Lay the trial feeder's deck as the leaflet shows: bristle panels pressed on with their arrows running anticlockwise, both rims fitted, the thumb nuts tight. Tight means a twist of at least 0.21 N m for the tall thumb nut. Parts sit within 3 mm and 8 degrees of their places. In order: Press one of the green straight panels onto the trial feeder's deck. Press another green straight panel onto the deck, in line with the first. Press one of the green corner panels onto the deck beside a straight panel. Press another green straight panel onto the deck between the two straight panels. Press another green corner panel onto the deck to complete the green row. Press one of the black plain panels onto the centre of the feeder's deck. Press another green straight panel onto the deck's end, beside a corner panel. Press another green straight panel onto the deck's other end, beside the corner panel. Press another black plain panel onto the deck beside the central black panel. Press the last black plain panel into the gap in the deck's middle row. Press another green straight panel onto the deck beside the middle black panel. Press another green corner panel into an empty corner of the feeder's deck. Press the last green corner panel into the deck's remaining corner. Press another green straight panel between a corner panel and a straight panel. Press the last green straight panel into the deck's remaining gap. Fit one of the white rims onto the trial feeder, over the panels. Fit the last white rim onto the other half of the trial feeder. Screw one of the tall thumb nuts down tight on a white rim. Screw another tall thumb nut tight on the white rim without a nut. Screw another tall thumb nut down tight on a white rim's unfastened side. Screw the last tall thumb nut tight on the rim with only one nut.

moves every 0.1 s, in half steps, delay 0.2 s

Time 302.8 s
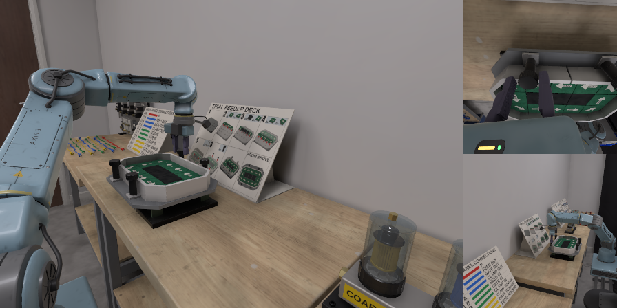C515 R464554441500600500588500453037e405505384

R497500517499390501500
R494498514499392501500e531482489
R491500511501392501500e526484489
R486500511501390501500
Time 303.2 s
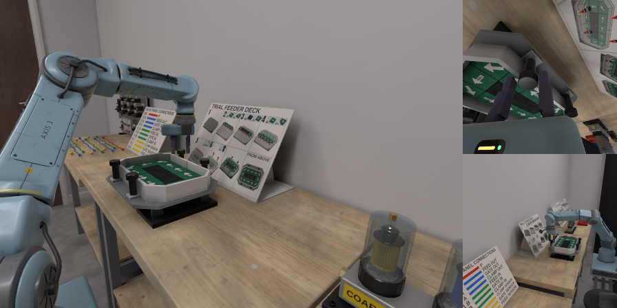C515 R464554445500600499594500535037e414499381

R487500510500390500500
R486500505500390500500
R483500503500390500500
R484500498500390500500
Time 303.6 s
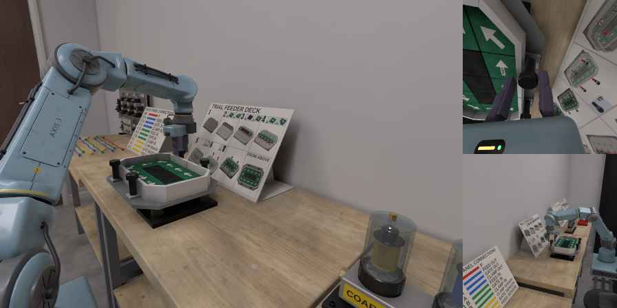C515 R461554447500600500537500593037e420495378

R485500496499390501500
R486500491500388503500e516482482
R486500488501390501500
R490500487500392500500
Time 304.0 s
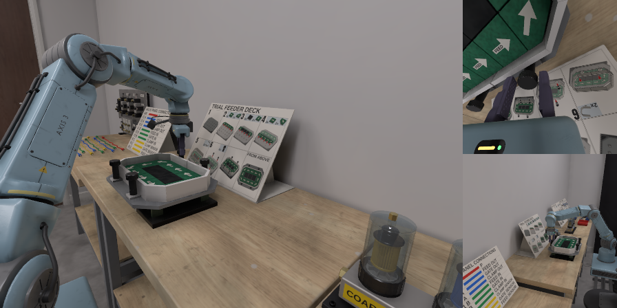C515 R458553447501600500456501590037e425491373

R493500484500392500500
R496500484501390501500
R499498484501390501500
R503500486500392500500
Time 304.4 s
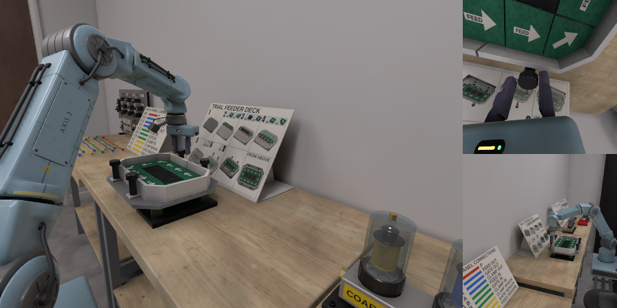C515 R456554444500600500404500527037e429487369

R504500485500394500500
R509500486501396501500
R511500489501396501500e521494488
R513500493500396500500e520498492
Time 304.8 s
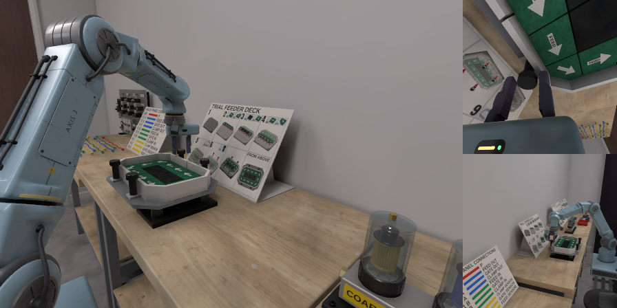C515 R456553440500600500421500439037e437483363

R513500493500396500500e524500493
R517500497501396501500e527500493
R516498499501398501500
R514500503500406500500
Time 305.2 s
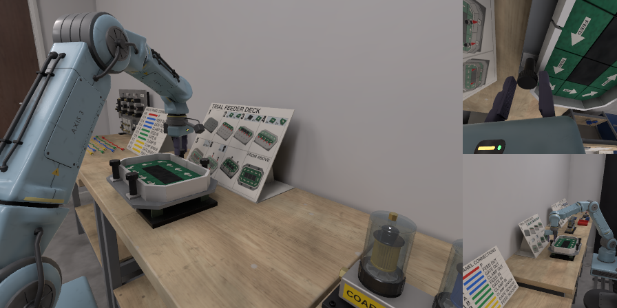C515 R459554439500600500478500402037e440483362

R513500504499418501500
R507500504500442503500
R503500506501468501500
R497500506500488500463
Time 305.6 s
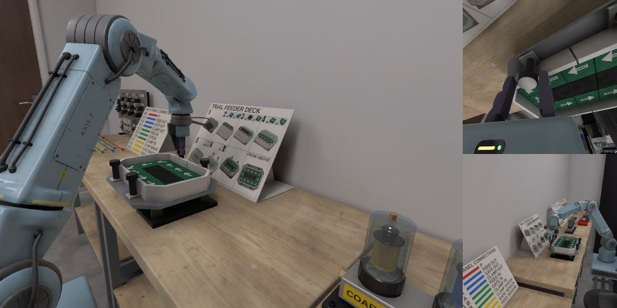C515 R462553439500600500547500412037e446484362

hold
R499500501500502500500
R500500500500506500500
R499500499500524500500
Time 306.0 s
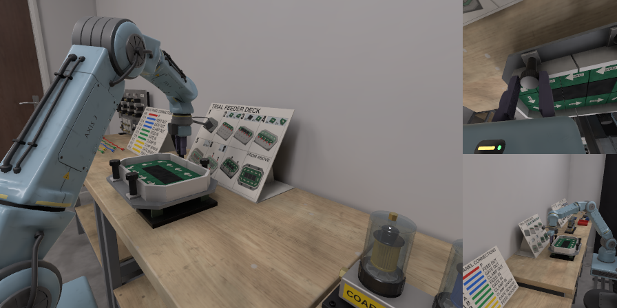C515 R462553440500600500560500420027e447484362

R496500499500550500500
R492500497499574499500
R490500498499592499500
R490500498499600499500
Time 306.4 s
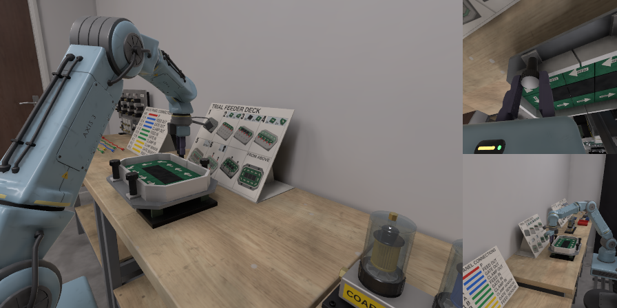C515 R461553440499600500543500410026e446484362

R490500501499602499500
R490500504499604499500e467500509
R491500506497604497500e464504512
R491500506497604497500
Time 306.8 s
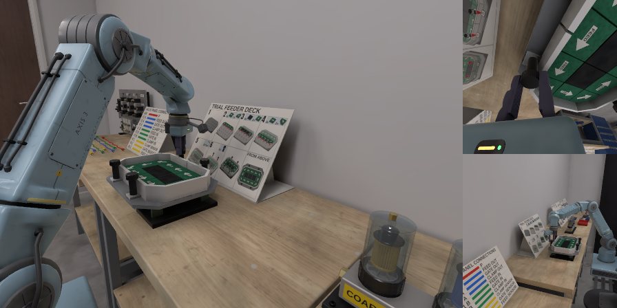C515 R459553440499600501471501404026e441483363

R494500508499604499500
R496500510497606500500
R498500510497606500500
R498500510497608500500
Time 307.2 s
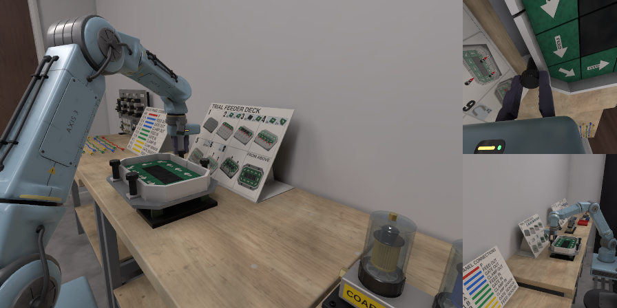C515 R457553442500600501407500463026e433485366

R501500510497610500500
R504500510497612500500e470518524
R506500509497614500500
R507500507499614499500
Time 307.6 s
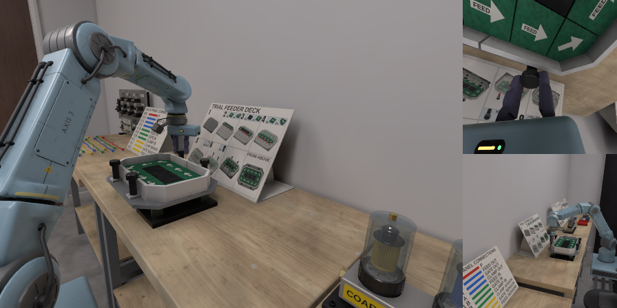C515 R457554444500600501406500534026e430487369

R510500504499614499500
R511500503497612500500
R511500500497612500500
R511500497497614500500e470522521
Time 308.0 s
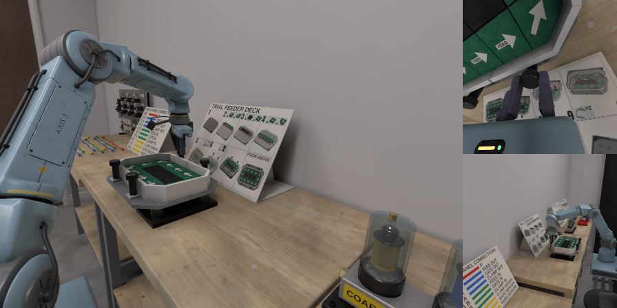C515 R459554446500600501465499594026e424490373

R510500496497614500500
R510500493497612500500
R509500492497612500500
R506500489497612500500
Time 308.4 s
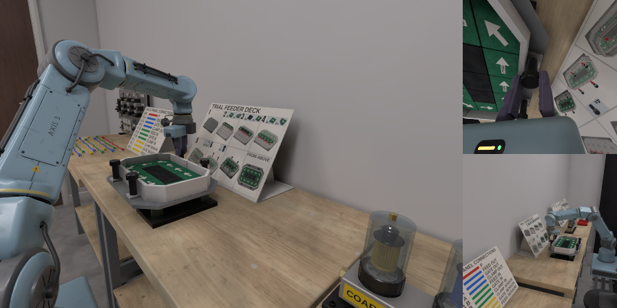C515 R462554446500600500549500587026e418494377

R503500489497614500500
R500500489497612500500e463532522
R499500487500612500500e460536522
R497500489500614500500
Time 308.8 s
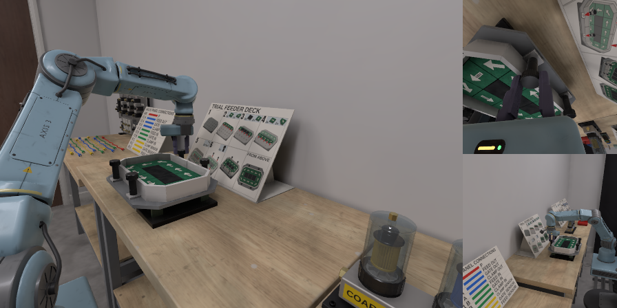C515 R463554443500600500600500510026e409501382

R494500491500604500500
R494500494500586500500
R496500496500556500500
hold
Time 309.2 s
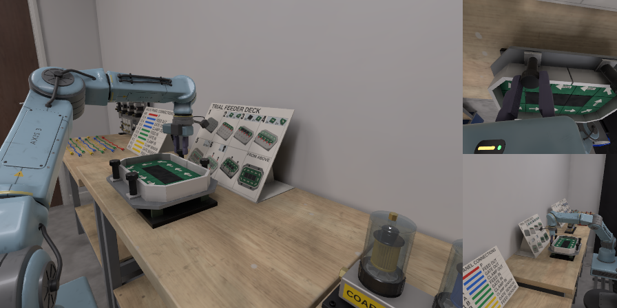C515 R462554441499600500582500442026e403507385

R500500500500506500500
hold
R500500500500502500512
hold
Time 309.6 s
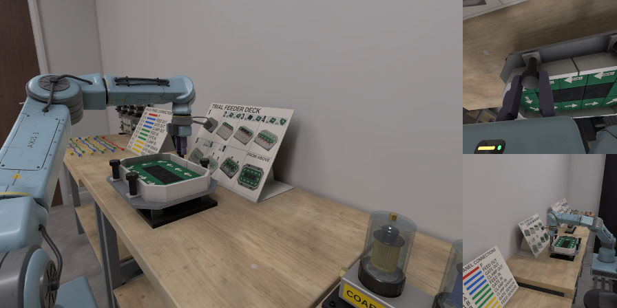C515 R462554440500600500566500425026e401510386

hold
hold
hold
R501496499
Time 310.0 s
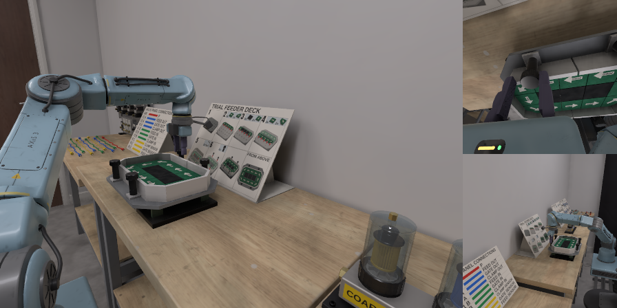C515 R462554440500600500565500424038e401510386

R504490496
R503464492
R500434489500500500534
R495414474
R489410457
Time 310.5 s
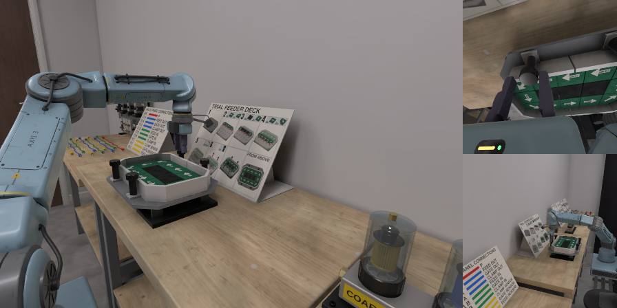C515 R462550440500600500565500424038e402508385

R485412445
R485418442
R487436452
R491452465
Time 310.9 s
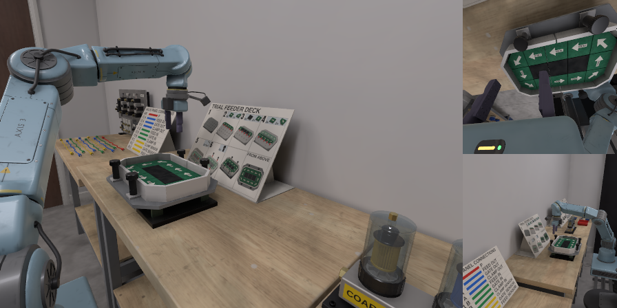C515 R460531431500600500565500424071e403496375

R496472479
hold
hold
hold
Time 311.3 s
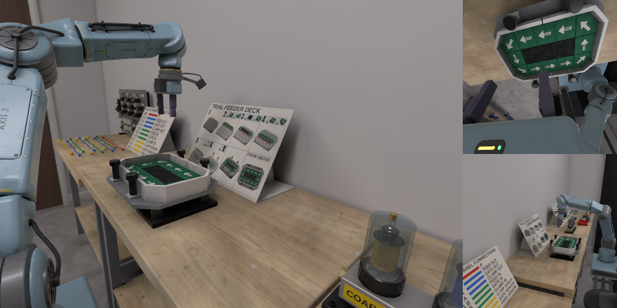C515 R458520423500600500565501424072e403489366

hold
hold
hold
hold
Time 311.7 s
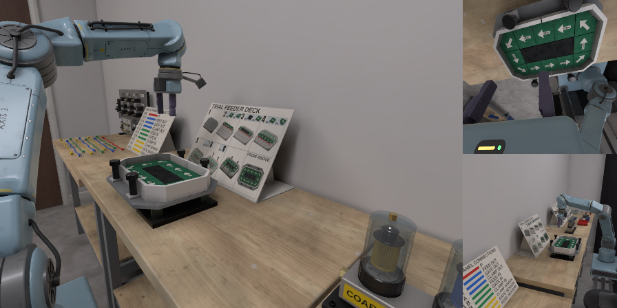C515 R458520423500600500565500424072e403489366

hold
hold
hold
hold
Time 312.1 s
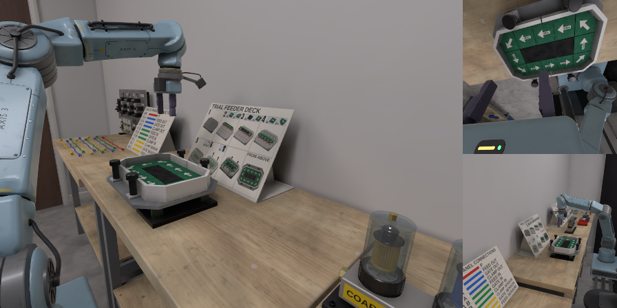C515 R458520423500600500565500424072e403489366

hold
hold
hold
hold
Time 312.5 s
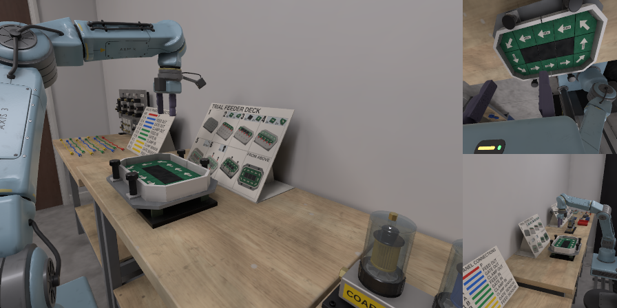C515 R458520423500600500565500424072e403489366

done
